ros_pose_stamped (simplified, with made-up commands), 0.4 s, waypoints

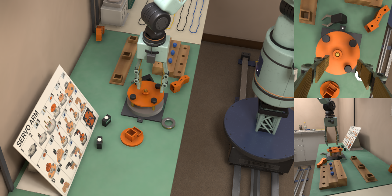R 629 512 141, 1 0 -100, -100 -3 -1, 84. Base. Camera 426 1780 1339, 12 -70 -71, -98 -20 4
pose: {position: {x: 0.6294, y: 0.5117, z: 0.1409}, orientation: {x: -0.717, y: 0.697, z: -0.004, w: 0.003}}
gripper: {position: 0.0839}
base: {forward: 0.0000, left: 0.0000, turn_left: 0.000}

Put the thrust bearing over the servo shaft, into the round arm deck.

pose: {position: {x: 0.5624, y: 0.5632, z: 0.1296}, orientation: {x: -0.821, y: 0.571, z: -0.001, w: -0.001}}
